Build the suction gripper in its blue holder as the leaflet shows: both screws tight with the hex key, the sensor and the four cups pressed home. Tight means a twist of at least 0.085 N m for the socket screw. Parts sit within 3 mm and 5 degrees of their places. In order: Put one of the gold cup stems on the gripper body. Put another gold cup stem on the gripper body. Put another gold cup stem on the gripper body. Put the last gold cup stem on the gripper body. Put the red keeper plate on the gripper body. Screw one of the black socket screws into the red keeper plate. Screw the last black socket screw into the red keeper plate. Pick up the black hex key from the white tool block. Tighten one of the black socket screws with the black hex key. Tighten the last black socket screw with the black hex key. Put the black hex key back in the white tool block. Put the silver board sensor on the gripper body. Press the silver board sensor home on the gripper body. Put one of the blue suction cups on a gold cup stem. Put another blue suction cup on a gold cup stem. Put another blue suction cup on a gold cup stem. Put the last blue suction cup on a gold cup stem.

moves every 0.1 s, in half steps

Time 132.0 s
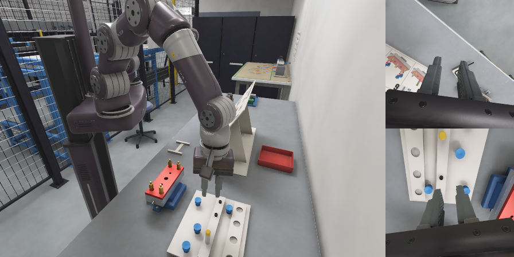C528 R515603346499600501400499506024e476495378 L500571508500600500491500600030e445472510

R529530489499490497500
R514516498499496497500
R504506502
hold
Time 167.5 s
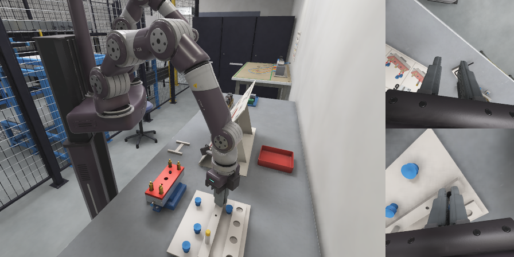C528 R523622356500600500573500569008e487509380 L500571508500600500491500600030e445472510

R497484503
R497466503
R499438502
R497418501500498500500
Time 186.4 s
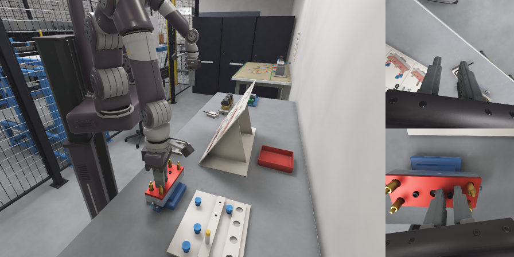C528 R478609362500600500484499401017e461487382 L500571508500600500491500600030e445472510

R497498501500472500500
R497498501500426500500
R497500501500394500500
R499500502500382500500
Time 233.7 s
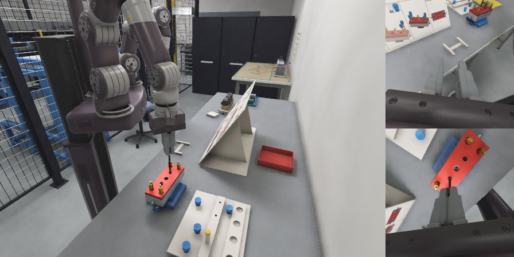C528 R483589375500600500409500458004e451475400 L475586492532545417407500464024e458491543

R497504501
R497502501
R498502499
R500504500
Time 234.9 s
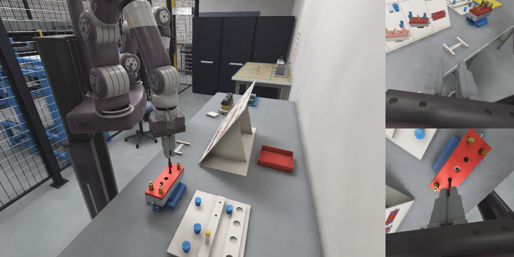C528 R483591375500600500409501458004e453476399 L475586492532545417407500464024e458491543

hold
hold
hold
R500498500497538501500
R498500499499578502500
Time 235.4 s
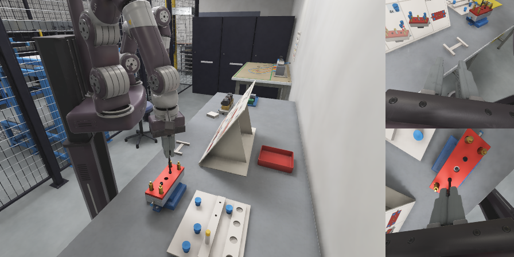C528 R483591375500600500405500468004e453476399 L475586492532545417407500464024e458491543

R498500499500592500500
R497500501501592498500
R497500501498592499500
R497500501500594500500
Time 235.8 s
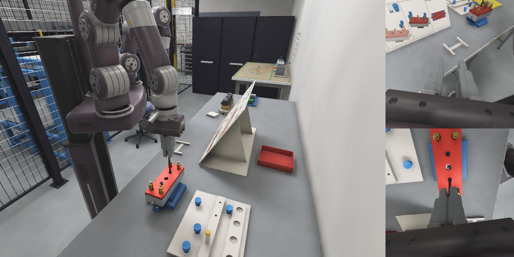C528 R483591375501600499407501536004e452476399 L475586492532545417407500464024e458491543

R498500499502594501500
R498500499502594501500
R497498501500592500500
R497498501498592499500
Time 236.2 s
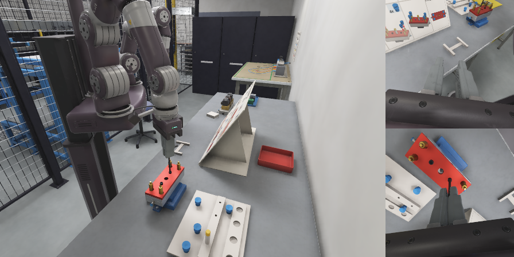C528 R483591375500600500452500588004e453476399 L475586492532545417407500464024e458491543

R497500501500592500500
R497500501500592500500
R497500501500584500500
R498498499500574500500
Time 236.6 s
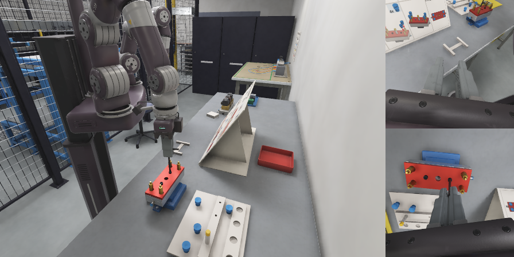C528 R483591375500600499510501599004e452476399 L475586492532545417407500464024e458491543

R498498499502568501500
R498498499500568500500
R499498502500570500500
R499498502500568500500
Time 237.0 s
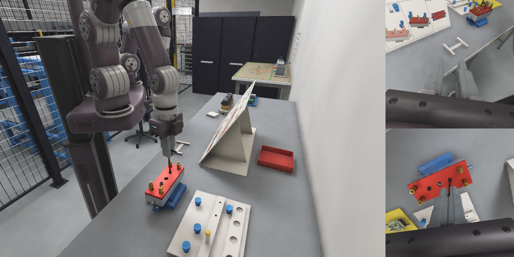C528 R483591376500600500564500577004e453476399 L475586492532545417407500464024e458491543

R499498502500568500500
R499498502501568498500
R499500502501568498500
R499500502500570500500
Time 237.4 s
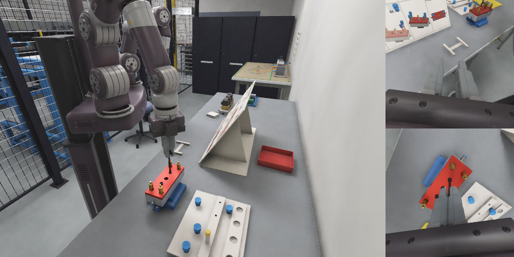C528 R483591376500600500593500536004e453476399 L475586492532545417407500464024e458491543

R500500500500568500500
R500498500501568498500
R500498500501568498500
R500498500500568500500
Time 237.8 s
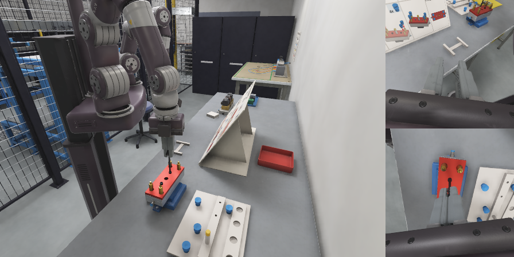C528 R483591376500600500599500485004e453476399 L475586492532545417407500464024e458491543

R500498500500568500500
R500498500501570498500
R498498499501570498500
R498498499500566500500
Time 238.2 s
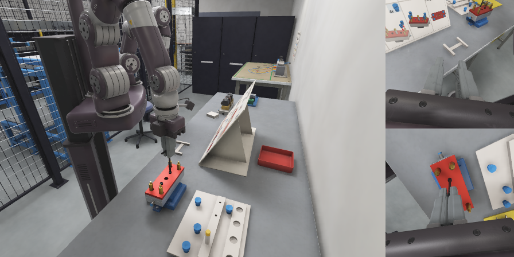C528 R483591376500600500578500438004e453476399 L475586492532545417407500464024e458491543

R500498500500550500500
R499498502500476500500
hold
hold
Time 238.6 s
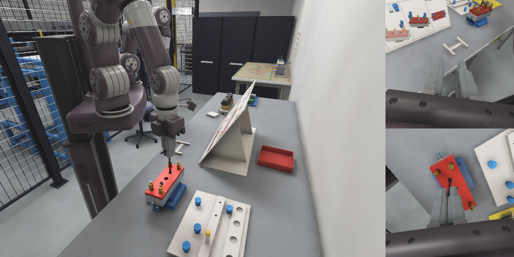C528 R483591376500600500577500437004e453476399 L475586492532545417407500464024e458491543

hold
hold
R498500499501504498500
R498500499501508498500
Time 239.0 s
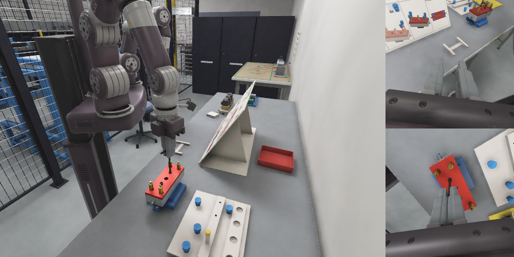C528 R483591376501600501576500435004e453476399 L475586492532545417407500464024e458491543

R500498500500510500500
R500494500
R500492500
R499492502
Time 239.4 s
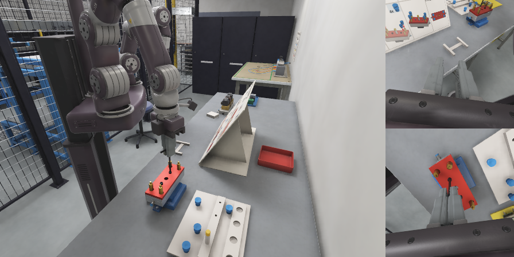C528 R483590376500600501574500432004e453475399 L475586492532545417407500464024e458491543

R497494501
R497496501
hold
hold
R498484499
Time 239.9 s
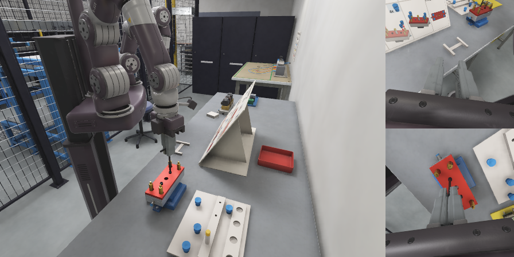C528 R483590376500600500574500432004e452475400 L475586492532545417407500464024e458491543

R498468499
R498450504500496500500
R502440510498492499500
R507454523499480497500e474480528
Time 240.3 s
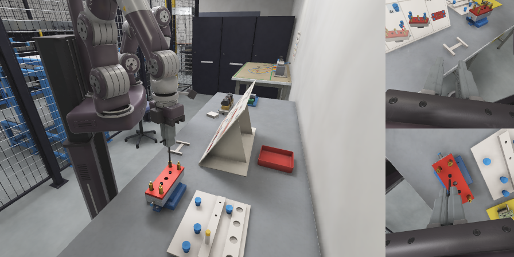C528 R483582376501600500575499434004e446471405 L475586492532545417407500464024e458491543

R513476535497468497500
R521492549496452494500
R527496565498438490500
R529496580500430487500
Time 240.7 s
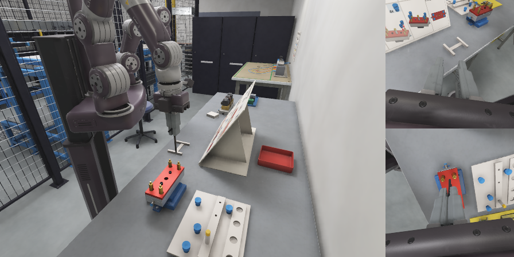C528 R488577387506600497593494464004e442469410 L475586492532545417407500464024e458491543

R526496587500426487500
R523496592502424486500
R519496597504424486500
R513496601507424485500
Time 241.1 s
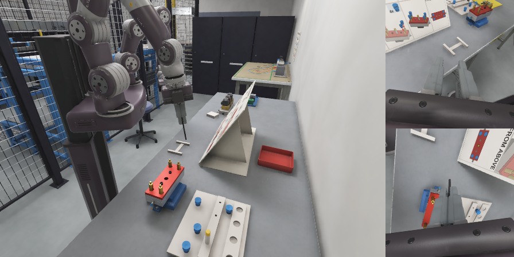C528 R493577406515599502597484518004e438469415 L475586492532545417407500464024e458491543

R507494604509424486500
R499492607510424487500
R493494611513424491500
R486494610515424492500
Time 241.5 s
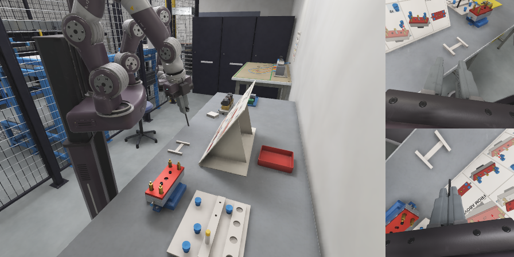C528 R494576429519597517571475566004e436469417 L475586492532545417407500464024e458491543

R483496607514424493500
R478496604514424493500
R474498603515424496500
R471498597516424499500
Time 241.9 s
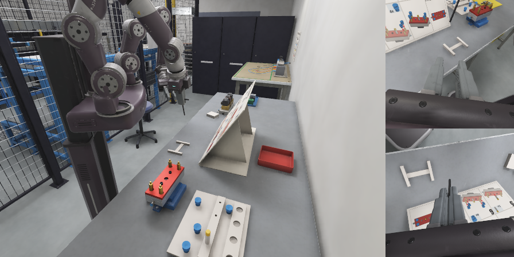C528 R490575449510594531531467589004e439471419 L475586492532545417407500464024e458491543

R469500591515424500500
R470502583513430501500
R474502574512440503500
R474504565510458502500
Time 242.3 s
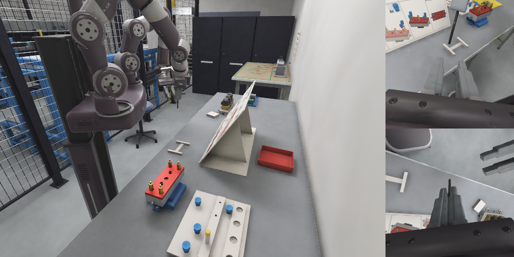C528 R484576470488591539478459589004e447474425 L475586492532545417407500464024e458491543

R475504559506474501500
R479502545504486500500
R487500529
R491500514502500501500
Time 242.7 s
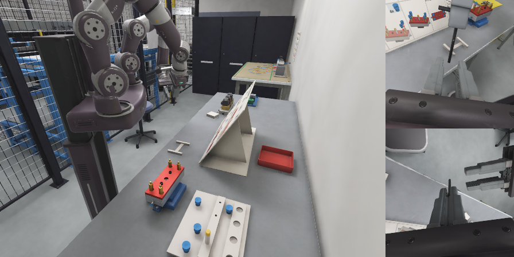C528 R480577480483590540468456584004e450475430 L475586492532545416407500464024e458491543

R497500503
hold
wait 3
R499498497
hold
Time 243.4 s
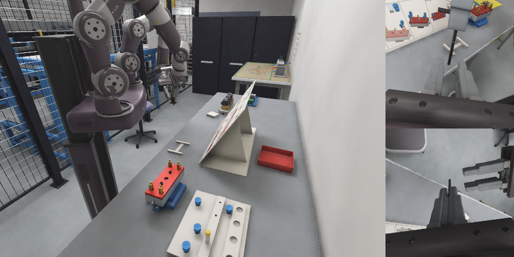C528 R479577480482590540468456584004e450476430 L475586492532545416407500464024e458491543

hold
hold
L503504488
L506510477
L507514470
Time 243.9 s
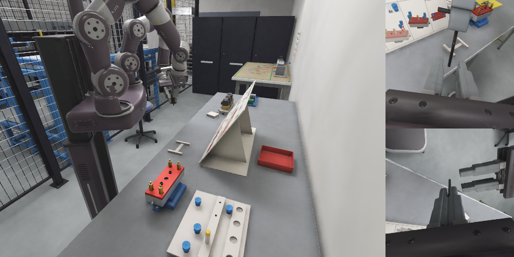C528 R479577480482590540468456584004e450476430 L476587490532545416407500464024e461493542

L508514468498500499500
L508512473
L505510480
L501504487
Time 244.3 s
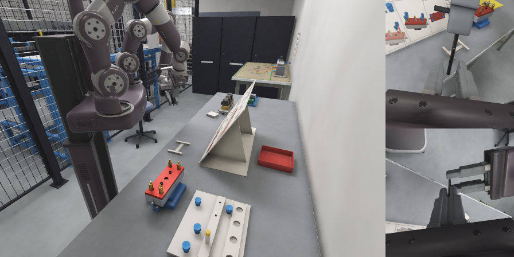C528 R479577480482590540468456584004e450475430 L478590484532544416407499464024e466497538

L500500496
hold
L498498499500500500476
L498498499
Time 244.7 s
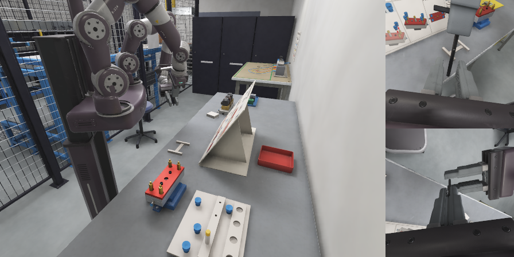C528 R479577480482590540468456584004e450476430 L478590484532544416407499464019e466497537

hold
hold
hold
hold
R499498497500500500524
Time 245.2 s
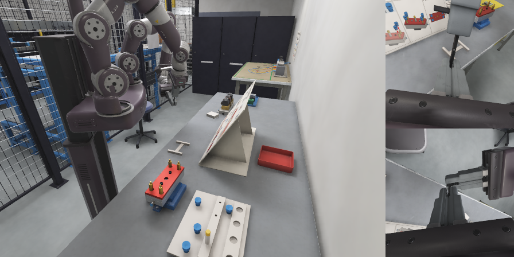C528 R479577480482590540468456584005e450476430 L478590484532544416407499464005e466497537

hold
hold
hold
R500494496
R502482492
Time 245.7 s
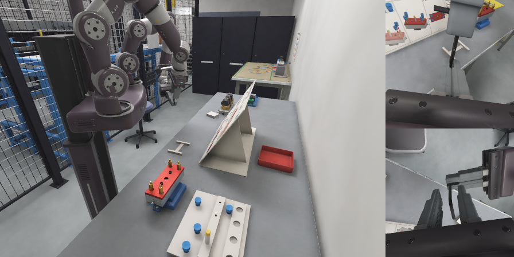C528 R480577480482590540468456584028e450475430 L478590484532544416407499464005e466497537

R506462483 L504500502503498499500
R511442472 L513504510508496497500
R512442464498500499500 L529510522516490494500
R514458465496500498500 L549518538524484491500
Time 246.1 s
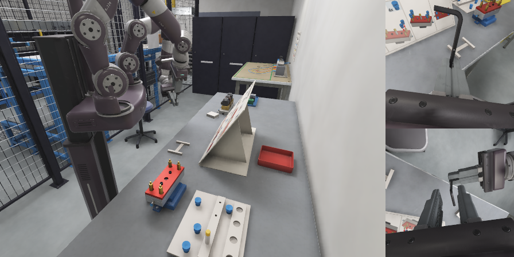C528 R482566474483590540468456584028e444472425 L481591487536548420408504461005e465495537

R516484461494502499500 L569524556534476489500
R521508450490504498500 L585524577543468489500
R524524430488504497500 L590518595546462491500
R525530404487502494500 L590508606546460491500
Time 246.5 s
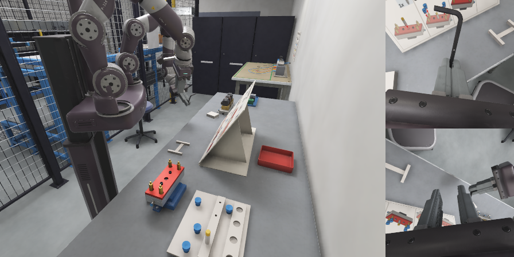C528 R487567464485592536469461587028e444471422 L499597502555563445419523446005e463491533

R524530386485502493500 L583496611545456494500
R521526375485500493500 L576486617543452498500
R518522372486500496500 L570476616539448502500
R514520370488498497500 L562466613532444506500
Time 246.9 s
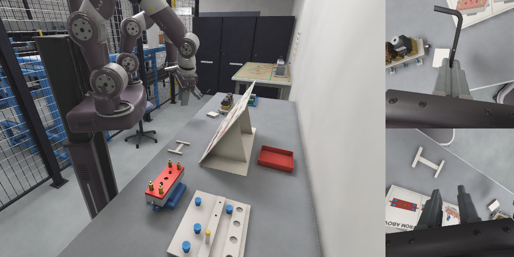C528 R492572438489595528468470590028e446472418 L516595527567573486440543432005e460486528

R512516369488498497500 L551460599522446510500
R510514368488498497500 L542462577511450514500
R510512368488498497500 L540464552504462515500
R510512368488496497500 L545466527497478516500
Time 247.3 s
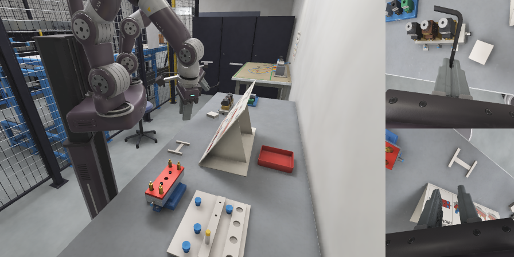C528 R494575410491597523466475591028e450473411 L526588544559579516461545420005e458482524

R510514368488496497500 L544478518493490519500
R512520369490498498500 L536498512494498523500
R513526372490498498500 L521518507492500527500
R515530372489498495500 L502532501491502529500
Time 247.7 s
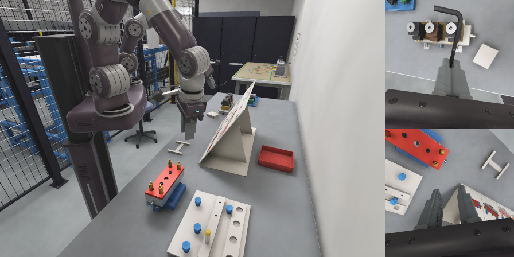C528 R497579386492598518464480591028e458478400 L534586546546588514459536416005e464485525

R519532374487498494500 L484544488492506532500
R520538377486500496500 L463552474492514536500
R521546378488500497500 L451560464492520540500
R524552381489500495500 L447566458491526542500
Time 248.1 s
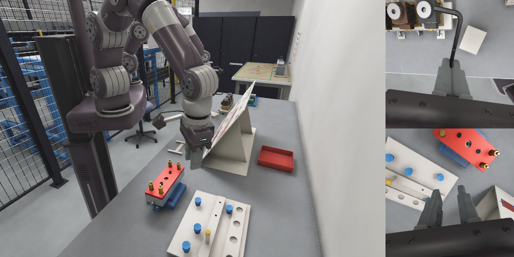C528 R502588356495599511463488592028e465487385 L528599542519598505443515419005e471491526

R526556386487500494500 L456570462493524534500
R528558392487502494500 L471570478494514522500
R526556406487502494500 L483558490497506512500
R521548426489500495500 L493538497
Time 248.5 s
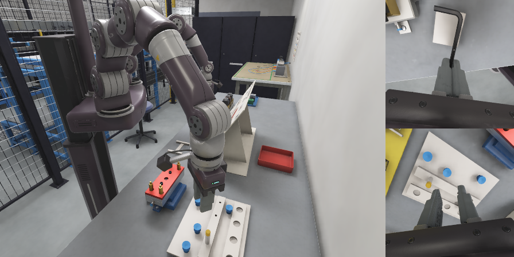C528 R508599335498600506463494593028e472501371 L521612536501600500433501426005e479501526

R514536445491500496500 L496520500
R510524465493502497500
R505514480
hold
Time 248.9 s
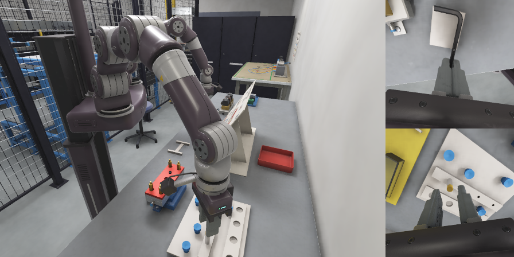C528 R511606325500600501464499593028e474508366 L521616535500600500432500426005e480503526

hold
hold
R499498502 L499500502500502500500
hold
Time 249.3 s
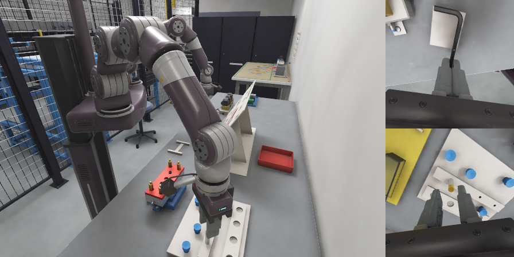C528 R511607324500600500464500593028e474508366 L521616536500600500432500427005e480503526

R498496504 L497498501
hold
hold
hold
